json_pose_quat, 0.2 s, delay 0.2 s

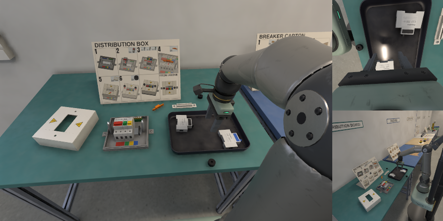R 401 -57 99, -1 9 -100, 100 1 -1, 59. Base. Camera 14 144 547, 72 -5 -69, -8 -100 0
{"arm": {"position": [0.401, -0.057, 0.099], "rotation": [0.037, -0.703, -0.710, -0.030], "gripper": 0.059}, "base": [0.000, 0.000, 0.000]}

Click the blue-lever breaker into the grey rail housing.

{"arm": {"position": [0.386, -0.149, 0.098], "rotation": [0.123, -0.692, -0.702, -0.114]}}
